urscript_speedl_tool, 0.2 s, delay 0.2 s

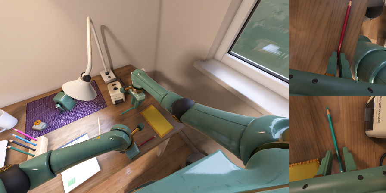R -67 602 435, -19 97 -14, -57 0 82, 26. L -48 609 179, 20 97 12, 52 0 -86, 6. Base. Head -22 50. Camera 626, 0 77 64, 100 0 0

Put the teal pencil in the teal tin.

speedl(in_tool([-0.001, -0.001, 0.005, 0.00, 0.00, 0.00]), a=5) # right
rq_move(194) # right
speedl(in_tool([0.000, 0.000, 0.000, 0.00, 0.00, 0.00]), a=5) # left
rq_move(254) # left
set_base([0.000, 0.000, 0.00])
set_head([0.00, 0.00])
